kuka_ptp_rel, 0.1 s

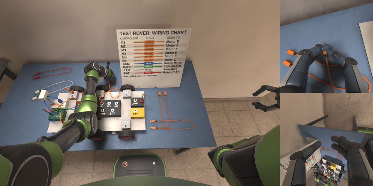R joints 70 15 119 66 -100 143, 375 -558 1086, 41 19 -89, -91 -4 -42, 24, tips 0 -22 145, 12 20 147, -12 20 146. L joints 4 26 63 36 -71 52, 742 216 837, 60 10 -80, -17 -95 -25, 0, tips 0 8 144, 12 1 142, -12 -14 148. Torso joints 658. Base. Head -1 60. Camera 100 -3 1647, 50 -1 -87, -3 -100 0

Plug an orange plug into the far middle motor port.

R: GRIP(24.3)
L: PTP_REL {A1 -0.11, A2 -0.09, A3 1.09, A4 -0.20, A5 -0.75, A6 0.70}
L: GRIP(0.5)
L: SET_index({index_x 0.0, index_y 0.3, index_z -1.0})
L: SET_middle({middle_x 0.0, middle_y 0.2, middle_z -1.1})
